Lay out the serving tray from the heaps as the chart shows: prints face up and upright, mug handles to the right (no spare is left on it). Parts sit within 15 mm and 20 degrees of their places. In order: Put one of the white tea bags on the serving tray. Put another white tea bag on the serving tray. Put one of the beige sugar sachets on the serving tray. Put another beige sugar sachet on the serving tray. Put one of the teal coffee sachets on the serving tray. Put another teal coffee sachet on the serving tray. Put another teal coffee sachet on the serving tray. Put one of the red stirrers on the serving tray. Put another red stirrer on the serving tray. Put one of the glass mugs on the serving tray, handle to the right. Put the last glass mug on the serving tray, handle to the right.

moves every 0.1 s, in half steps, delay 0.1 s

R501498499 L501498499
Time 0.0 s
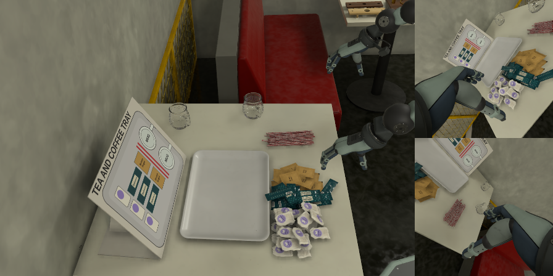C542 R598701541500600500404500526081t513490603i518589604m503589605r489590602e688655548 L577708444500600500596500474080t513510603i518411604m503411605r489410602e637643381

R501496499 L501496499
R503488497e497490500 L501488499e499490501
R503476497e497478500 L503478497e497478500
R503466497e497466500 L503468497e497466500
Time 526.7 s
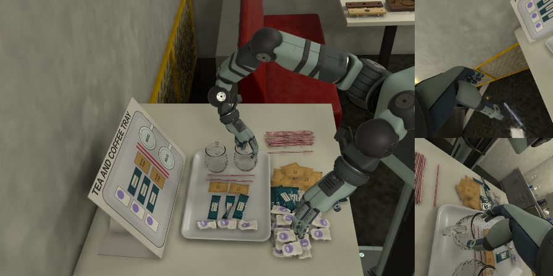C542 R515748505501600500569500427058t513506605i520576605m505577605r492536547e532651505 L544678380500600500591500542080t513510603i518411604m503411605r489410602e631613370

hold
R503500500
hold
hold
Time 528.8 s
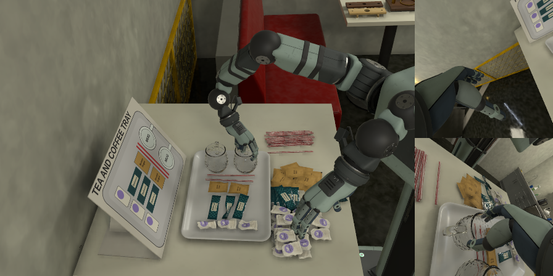C542 R515750505500600500569500427058t513506605i520576605m505577605r492536547e531653505 L544678380500600500591500542080t513510603i518411604m503411605r489410602e631613370

hold
hold
hold
hold
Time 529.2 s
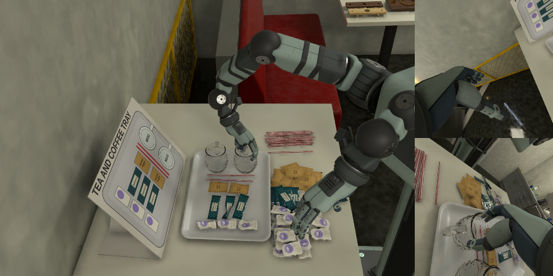C542 R515750505500600500569500427058t513506605i520576605m505577605r492536547e531653505 L544678380500600500591500542080t513510603i518411604m503411605r489410602e631613370

hold
hold
hold
hold
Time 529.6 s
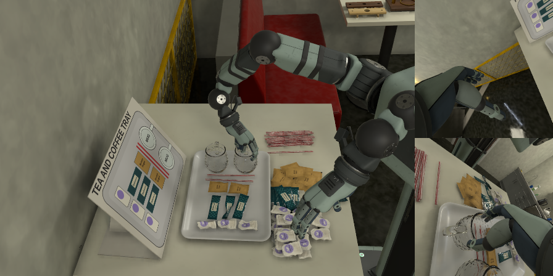C542 R515750505500600500569500427058t513506605i520576605m505577605r492536547e531653505 L544678380500600500591500542080t513510603i518411604m503411605r489410602e631613370

hold
hold
hold
hold
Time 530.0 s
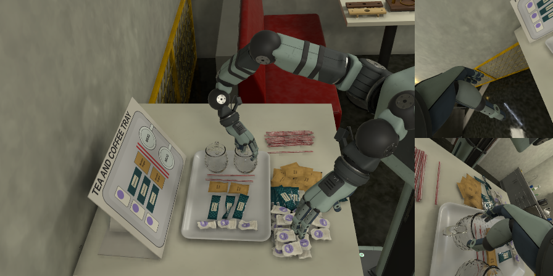C542 R515750505500600500569500427058t513506605i520576605m505577605r492536547e531653505 L544678380500600500591500542080t513510603i518411604m503411605r489410602e631613370

hold
hold
hold
hold
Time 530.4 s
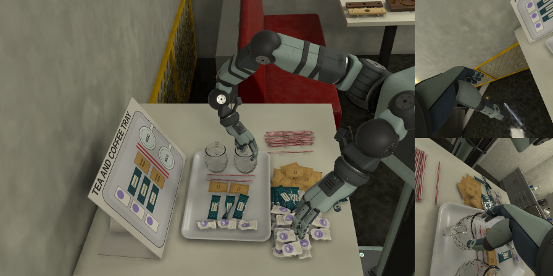C542 R515750505500600500569500427058t513506605i520576605m505577605r492536547e531653505 L544678380500600500591500542080t513510603i518411604m503411605r489410602e631613370

hold
hold
hold
hold
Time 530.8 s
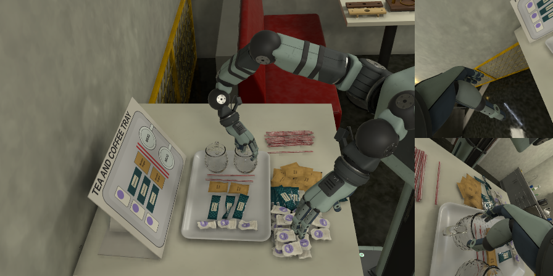C542 R515750505500600500569500427058t513506605i520576605m505577605r492536547e531653505 L544678380500600500591500542080t513510603i518411604m503411605r489410602e631613370

hold
hold
hold
hold
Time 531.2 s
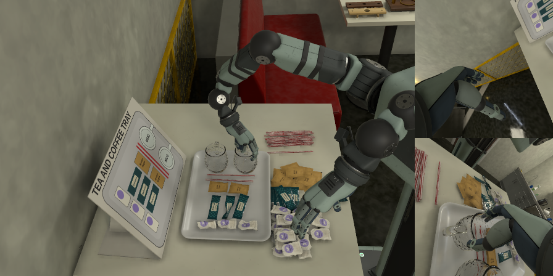C542 R515750505500600500569500427058t513506605i520576605m505577605r492536547e531653505 L544678380500600500591500542080t513510603i518411604m503411605r489410602e631613370

hold
hold
hold
hold
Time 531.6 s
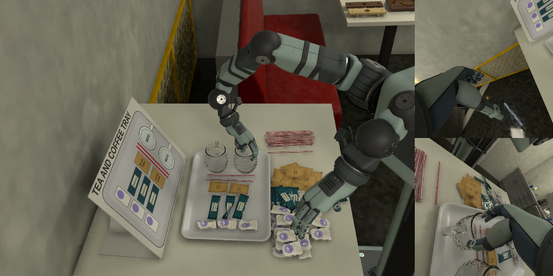C542 R515750505500600500569500427058t513506605i520576605m505577605r492536547e531653505 L544678380500600500591500542080t513510603i518411604m503411605r489410602e631613370

hold
hold
hold
hold
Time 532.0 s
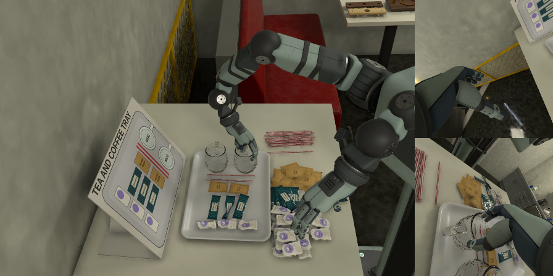C542 R515750505500600500569500427058t513506605i520576605m505577605r492536547e531653505 L544678380500600500591500542080t513510603i518411604m503411605r489410602e631613370

R503500500t500512499i499494500m501493500
Rt499500500i500499500m500499500
Rt500499500i500501500m500501500
hold
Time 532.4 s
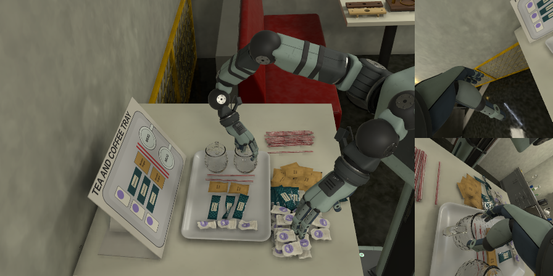C542 R515750505500600500569500427059t513505604i520576605m505578605r492536547e531653505 L544677380500600500591500542080t513510603i518411604m503411605r489410602e631613370

Rt501500500i500501500m500501500
Ri500501500m500501500
Rt500495500i500505500m500505500
Rt500489500i499507501m500509500r500499504
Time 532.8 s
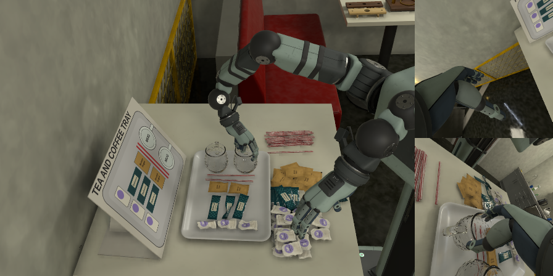C542 R515750505500600500569500427063t513503604i520578605m505579605r492536547e531653505 L544678380500600500591500542080t513510603i518411604m503411605r489410602e631613370

Rt500487499i499508500m500510500r500498505
Rt500490498i500506499r500498506
Ri500504499r500499505
Rr500500504
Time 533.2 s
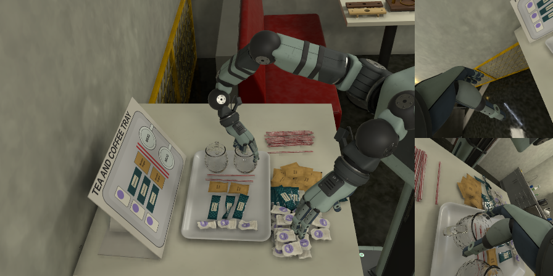C542 R515751505500600500569500427081t513491604i520587605m505589605r492534551e531653505 L544678380500600500591500542080t513510603i518411604m503411605r489410602e631613370

hold
hold
hold
hold
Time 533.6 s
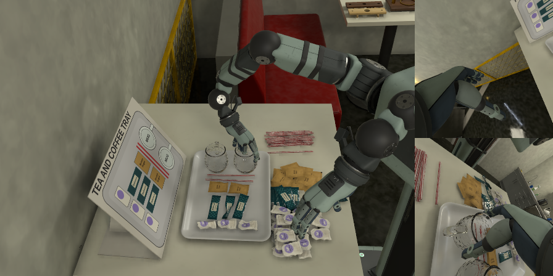C542 R515751505500600500569500427081t513489603i520589604m505590605r492534555e531653505 L544678380500600500591500542080t513510603i518411604m503411605r489410602e631613370

hold
hold
hold
hold
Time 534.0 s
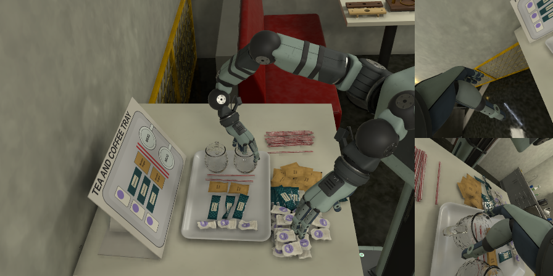C542 R515751505500600500569500427081t513489603i520589604m505590605r492534555e531653505 L544678380500600500591500542080t513510603i518411604m503411605r489410602e631613370

hold
hold
hold
hold
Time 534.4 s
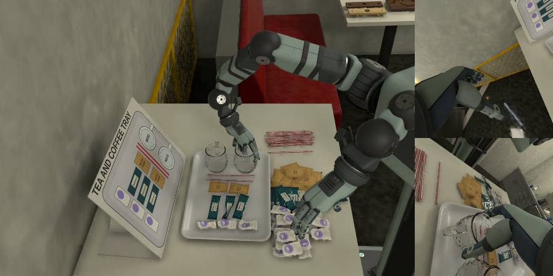C542 R515751505500600500569500427081t513489603i520589604m505590605r492534555e531653505 L544678380500600500591500542080t513510603i518411604m503411605r489410602e631613370

hold
hold
hold
hold
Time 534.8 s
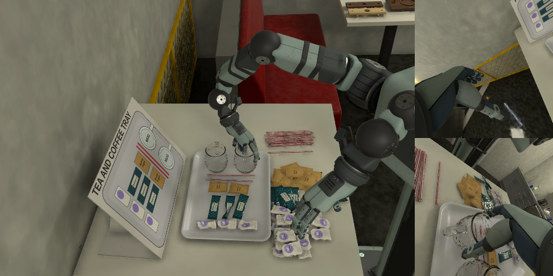C542 R515751505500600500569500427081t513489603i520589604m505590605r492534555e531653505 L544678380500600500591500542080t513510603i518411604m503411605r489410602e631613370

hold
hold
hold
hold
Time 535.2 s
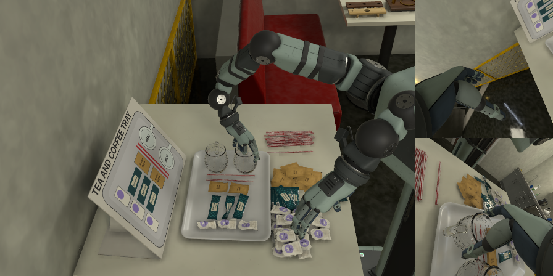C542 R515751505500600500569500427081t513489603i520589604m505590605r492534555e531653505 L544678380500600500591500542080t513510603i518411604m503411605r489410602e631613370

hold
hold
hold
hold
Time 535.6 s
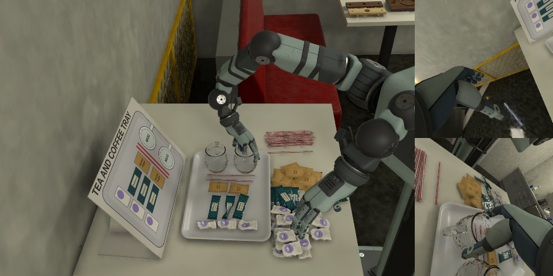C542 R515751505500600500569500427081t513489603i520589604m505590605r492534555e531653505 L544678380500600500591500542080t513510603i518411604m503411605r489410602e631613370

hold
hold
hold
hold
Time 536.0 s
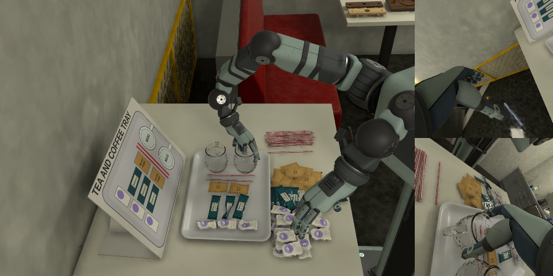C542 R515751505500600500569500427081t513489603i520589604m505590605r492534555e531653505 L544678380500600500591500542080t513510603i518411604m503411605r489410602e631613370

hold
hold
hold
hold
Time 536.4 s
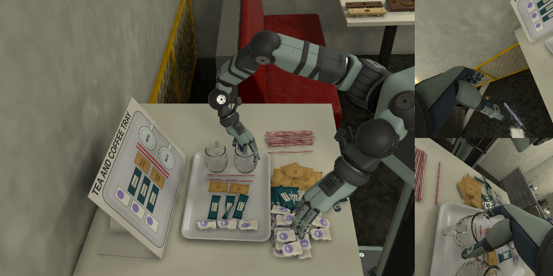C542 R515751505500600500569500427081t513489603i520589604m505590605r492534555e531653505 L544678380500600500591500542080t513510603i518411604m503411605r489410602e631613370

hold
hold
hold
hold
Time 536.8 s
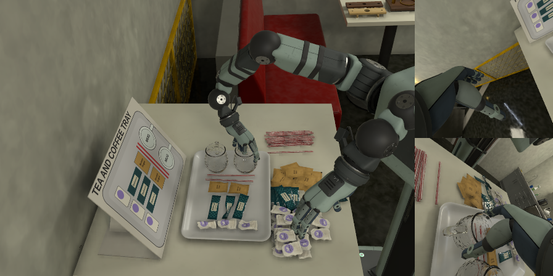C542 R515751505500600500569500427081t513489603i520589604m505590605r492534555e531653505 L544678380500600500591500542080t513510603i518411604m503411605r489410602e631613370

hold
hold
R504488499
R504470499
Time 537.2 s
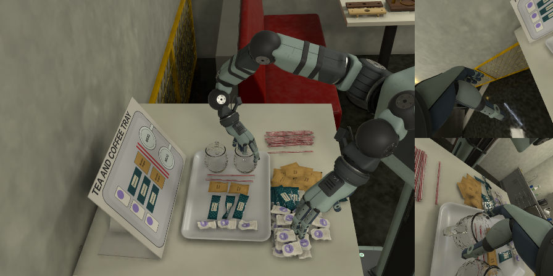C542 R515751505500600500569500427081t513489603i520589604m505590605r492534555e531653505 L544678380500600500591500542080t513510603i518411604m503411605r489410602e631613370

R504452499
R504436499
R508428506501502501500
R518430516500506500500
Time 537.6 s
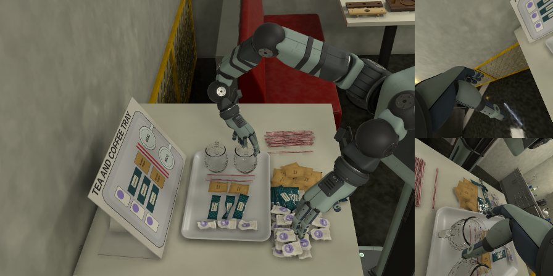C542 R515741505500600500569500427081t513489603i520589604m505590605r492534555e534646505 L544678380500600500591500542080t513510603i518411604m503411605r489410602e631613370

R535444533500514500500
R554464557500524500500
R566478572500530500500
R569482578500532500500e536468549
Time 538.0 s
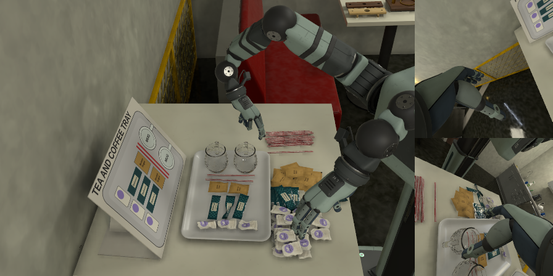C542 R522729513500600500560500420081t513489603i520589604m505590605r492534555e541636507 L544678380500600500591500542080t513510603i518411604m503411605r489410602e631613370

R569484578500534500500e540472556
R570484577500534500500e533482552
R570482577501532499500e530488549
R572482575501532499500
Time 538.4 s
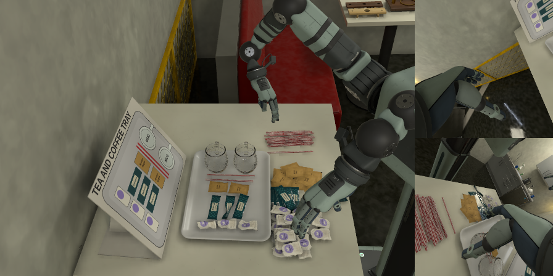C542 R537726530499600500538500408081t513489603i520589604m505590605r492534555e549630518 L545677380500600500591500542080t513510603i518411604m503411605r489410602e631613370

R572482575501532499500
R572482575500532500500
R572482578500532500500
R572482578500532500500
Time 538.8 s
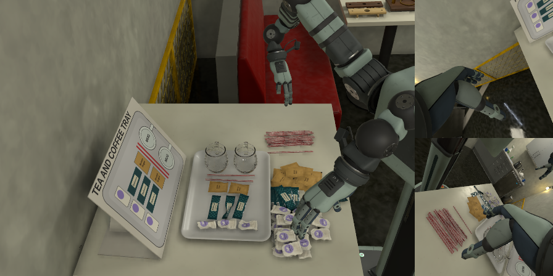C542 R552722547500600500514500401081t513489603i520589604m505590605r492534555e557629530 L544678380500600500591500542080t513510603i518411604m503411605r489410602e631613370

R567484574501532499500
R563486570501530499500e555512555
R552490555500524500500e531526547
R535494533500514500500e509526530
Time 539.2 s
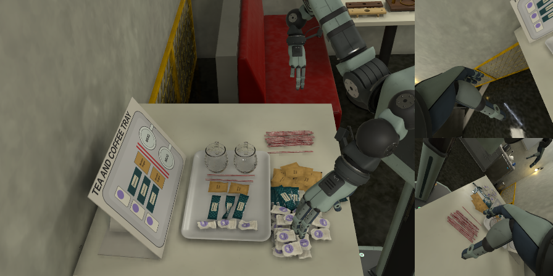C542 R567719563500600500490500400081t513489603i520589604m505590605r492534555e570630543 L545677380500600500591500542080t513510603i518411604m503411605r489410602e631613370

R517498515501506499500e500514511
Re497504503
hold
hold
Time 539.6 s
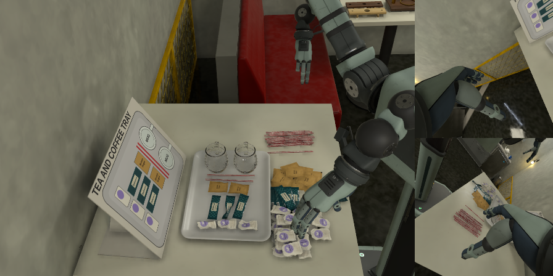C542 R572718568500600500483500401081t513489603i520589604m505590605r492534555e572633547 L544678380500600500591500542080t513510603i518411604m503411605r489410602e631613370

hold
hold
hold
hold
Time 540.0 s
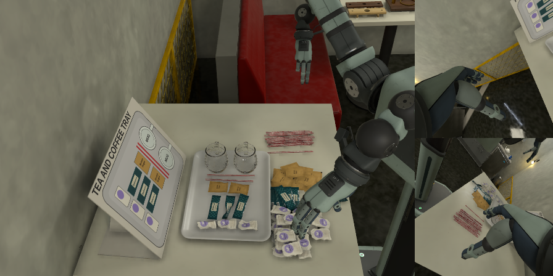C542 R572718568500600501484501401081t513489603i520589604m505590605r492534555e571633547 L544678380500600500591500542080t513510603i518411604m503411605r489410602e631613370

hold
hold
hold
hold
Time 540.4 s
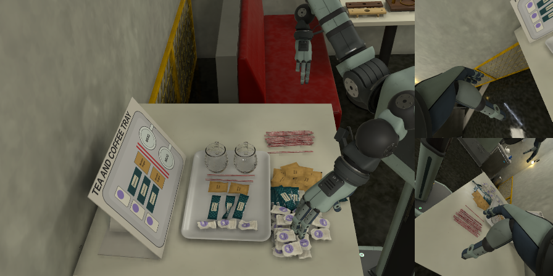C542 R572718568500600501484501401081t513489603i520589604m505590605r492534555e571633547 L544678380500600500591500542080t513510603i518411604m503411605r489410602e631613370

hold
hold
hold
hold
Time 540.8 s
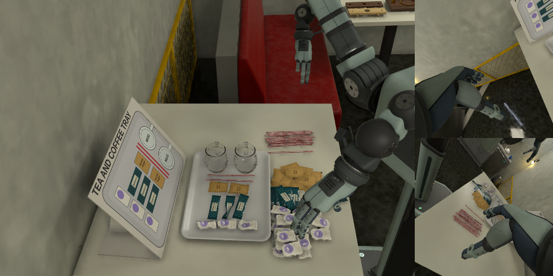C542 R572718568500600501484501401081t513489603i520589604m505590605r492534555e571633547 L544678380500600500591500542080t513510603i518411604m503411605r489410602e631613370

hold
hold
hold
hold
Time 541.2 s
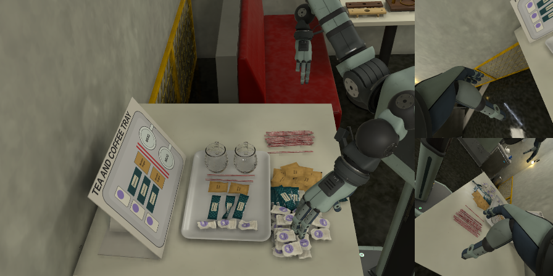C542 R572718568500600501484501401081t513489603i520589604m505590605r492534555e571633547 L544678380500600500591500542080t513510603i518411604m503411605r489410602e631613370

hold
hold
hold
hold
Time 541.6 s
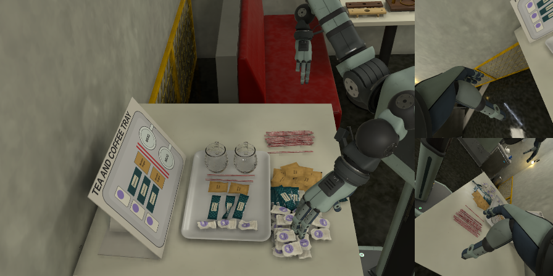C542 R572718568500600501484501401081t513489603i520589604m505590605r492534555e571633547 L544678380500600500591500542080t513510603i518411604m503411605r489410602e631613370

hold
hold
hold
hold
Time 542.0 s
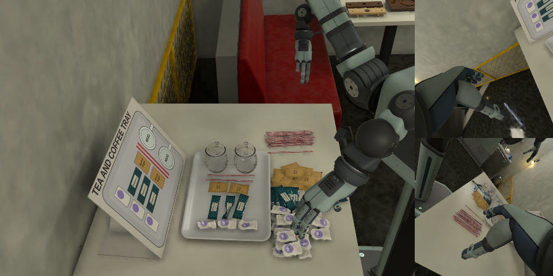C542 R572718568500600501484501401081t513489603i520589604m505590605r492534555e571633547 L544678380500600500591500542080t513510603i518411604m503411605r489410602e631613370

hold
hold
hold
hold
